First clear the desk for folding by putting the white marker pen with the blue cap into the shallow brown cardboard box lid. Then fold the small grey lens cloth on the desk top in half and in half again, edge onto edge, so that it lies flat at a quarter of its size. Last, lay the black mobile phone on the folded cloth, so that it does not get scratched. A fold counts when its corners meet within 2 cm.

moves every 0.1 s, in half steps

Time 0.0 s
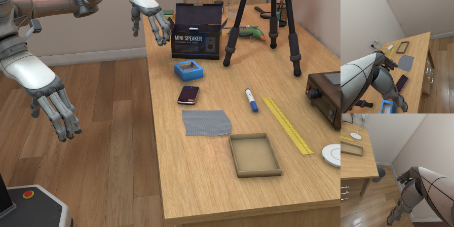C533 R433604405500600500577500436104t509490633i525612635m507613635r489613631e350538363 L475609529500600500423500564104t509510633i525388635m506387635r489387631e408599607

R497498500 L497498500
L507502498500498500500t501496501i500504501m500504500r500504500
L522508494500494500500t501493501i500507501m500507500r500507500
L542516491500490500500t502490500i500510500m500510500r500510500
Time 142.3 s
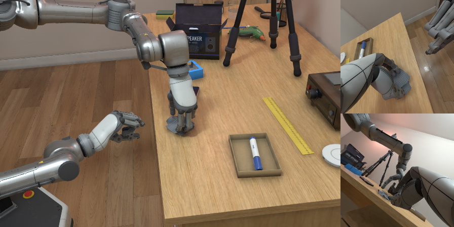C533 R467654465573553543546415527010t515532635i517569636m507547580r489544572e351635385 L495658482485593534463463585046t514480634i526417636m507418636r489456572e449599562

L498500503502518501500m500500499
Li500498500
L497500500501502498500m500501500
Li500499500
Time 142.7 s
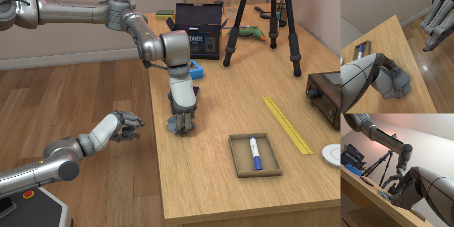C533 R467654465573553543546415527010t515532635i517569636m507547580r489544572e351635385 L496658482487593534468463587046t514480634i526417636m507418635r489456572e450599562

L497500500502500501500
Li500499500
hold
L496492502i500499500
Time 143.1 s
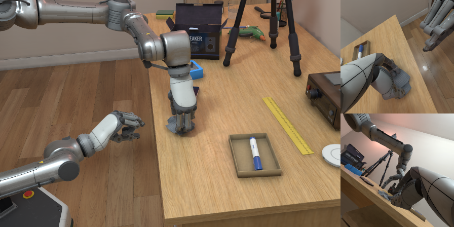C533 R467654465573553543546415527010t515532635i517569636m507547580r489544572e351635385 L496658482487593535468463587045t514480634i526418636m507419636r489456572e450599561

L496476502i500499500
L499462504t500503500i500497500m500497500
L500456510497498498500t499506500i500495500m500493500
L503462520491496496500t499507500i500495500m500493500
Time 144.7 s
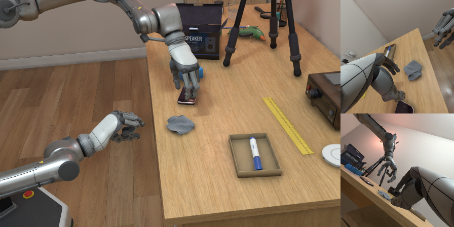C533 R467654465573553543546415527010t515532635i517569636m507547580r489544572e351635385 L502644501500600500449500586059t512487634i526412636m507412636r489456572e433580589

R512514481
R519522472 L497498500
R522524467
R519520472
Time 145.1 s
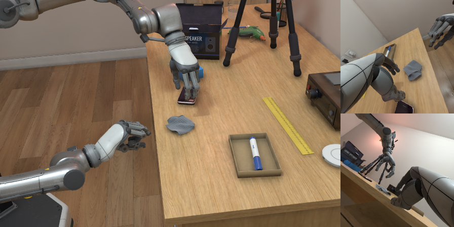C533 R471659459573553543546415526010t515532635i517569636m507547580r489544572e354631385 L502644501500600500449500586059t512487634i526412636m507412636r489456572e433580589

R512512481 L497496500
R504506491
R501500496
R498498499
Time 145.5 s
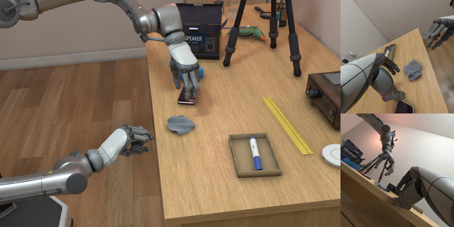C533 R473661457573553543546415527010t515532635i517569636m507547580r489544572e356630385 L502644501500600500449500586059t512487634i526412636m507412636r489456572e433580589

hold
L497498498t501497500i500502500m500502500
L496506489498498499500t501493500i500505500m500506500
L496516479497494498500t502490500i500509500m500509500
L494524471495492496500t502489500i500510500m500511500
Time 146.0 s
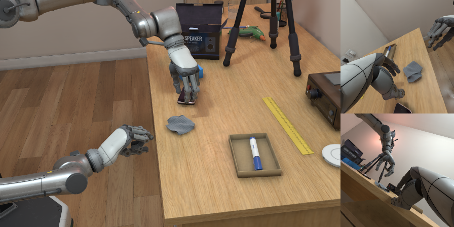C533 R473661457573553543546415527010t515532635i517569636m507547580r489544572e356630385 L502647498501600499447501585045t514479634i526418636m507419636r489456572e434583589

L495528464494492495500t502489500i500511500m500511500
L493528462492494494500t502490500i500511500m500511500
L492530467494494495500t501497500i500506500m500506500
L495528476495494496500t501496500i500505500m500504500
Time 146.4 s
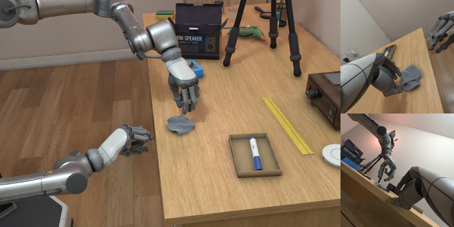C533 R473661457573553543546415527010t515532635i517569636m507547580r489544572e356630385 L501653490504600494443507582024t515470634i526429636m507430636r489456572e435593586

L496524485t500497499i500502499m500502499r500500499
L498522493t501492498i499505499m500504498r500500497
L497520498498500499500t500499500i500501500m500501500r500500499
L498520499t500498500i500501500m500502500
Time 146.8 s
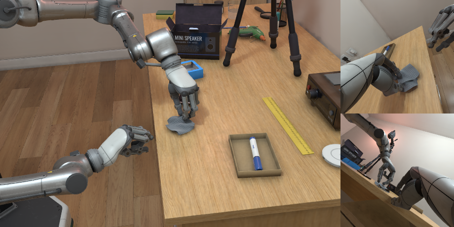C533 R473661457573553543546415527010t515532635i517569636m507547580r489544572e356630385 L501658489504600493442508581016t516465634i525433635m507433635r489456570e434599585

L497518500t499503501i500499501m500499501r500500502
Li500499500m500499500r500500501
hold
L498496499
hold
Lt500498500i500501500m500501500
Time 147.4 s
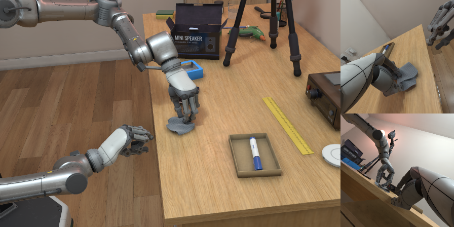C533 R473661457573553543546415527010t515532635i517569636m507547580r489544572e356630385 L501661489505600493442508581019t516467634i525432635m507432635r489456571e434601585

L496498499498500499500t500496500
L492496497497500498500t501492498i500503499m500503499r500500498
L494496495t501488497i499505499m500506498r500500497
L496498495503500500500t501490497i499505499r500500497
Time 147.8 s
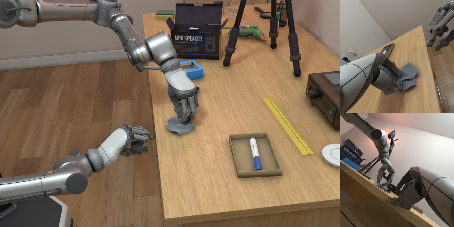C533 R473661457573553543546415527010t515532635i517569636m507547580r489544572e356630385 L500660488506599492442510581009t517460633i525435634m507435634r489456570e433602585

L500496493512500507500t500494498r500500497
L504492491519500514500t499497499i500503499m500502499r500500497
L504488491524500518500t499498500r500500497
L503488492521500516500t499499500r500500497
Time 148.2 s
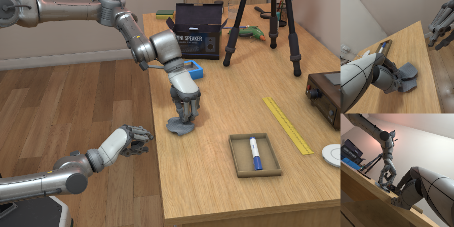C533 R473661457573553543546415527010t515532635i517569636m507547580r489544572e356630385 L501660487496600504442495581000t518454631i525439634m507439633r489456566e439600579

L501492496506500502500t499499500r500499497
L498496499492500491500t499498499i500502500m500502500r500499497
L496500502484500488500t499498499r500499497
L497500500484500488500t499498500r500499498
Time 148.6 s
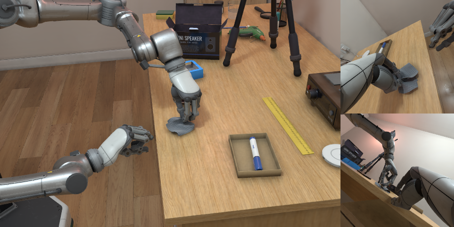C533 R473661457573553543546415527010t515532635i517569636m507547580r489544572e356630385 L501659486499600502442498581000t518454631i525439634m507440633r489455562e439600579

L498502499490500493500t499498499
Lt499497499r500498499
Lt499497499i499503499m499502500
L497496500t499497499
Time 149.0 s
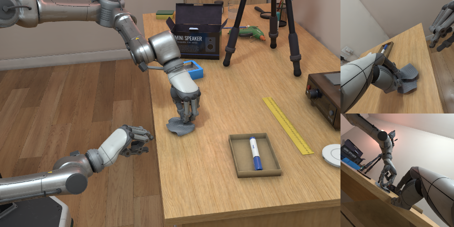C533 R473661457573553543546415527010t515532635i517569636m507547580r489544572e356630385 L502660486502600498442503581000t518454632i525439634m507440633r489453560e437601581

Lt499497499
Lt499497499
Lt500497499
L498494499495500496500t500496499
